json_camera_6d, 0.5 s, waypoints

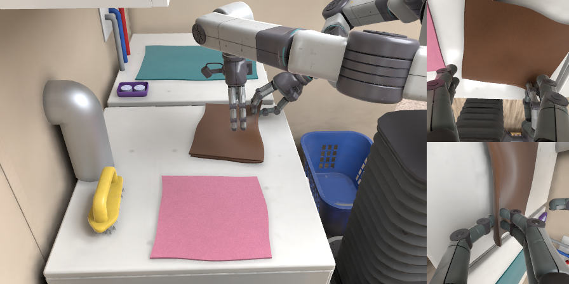R 132 -95 1097, -71 57 42, -71 -55 -44, 4, tips 0 -11 147, 12 10 147, -12 10 148. L 62 -87 980, 8 80 60, -1 -60 80, 126, tips 0 75 145, 12 -74 147, -12 -74 146. Camera 631, 0 -79 -61
{"right": {"position": [0.132, -0.095, 1.097], "rotation": [0.016, 0.608, -0.794, -0.709, -0.553, -0.438], "gripper": 0.004, "thumb": [0.000, -0.011, 0.147], "index": [0.012, 0.010, 0.147], "middle": [-0.012, 0.010, 0.148]}, "left": {"position": [0.062, -0.087, 0.980], "rotation": [-0.997, 0.064, 0.041, -0.006, -0.600, 0.800], "gripper": 0.126, "thumb": [0.000, 0.075, 0.145], "index": [0.012, -0.074, 0.147], "middle": [-0.012, -0.074, 0.146]}}

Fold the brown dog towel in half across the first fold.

{"right": {"position": [0.132, -0.097, 1.099], "rotation": [0.011, 0.609, -0.793, -0.703, -0.560, -0.439], "gripper": 0.000, "thumb": [0.000, 0.002, 0.142], "index": [0.012, 0.001, 0.144], "middle": [-0.012, 0.000, 0.143]}, "left": {"position": [0.061, -0.088, 0.988], "rotation": [-0.997, 0.043, 0.058, 0.021, -0.599, 0.801], "gripper": 0.126, "thumb": [0.000, 0.076, 0.145], "index": [0.012, -0.074, 0.146], "middle": [-0.012, -0.074, 0.146]}}
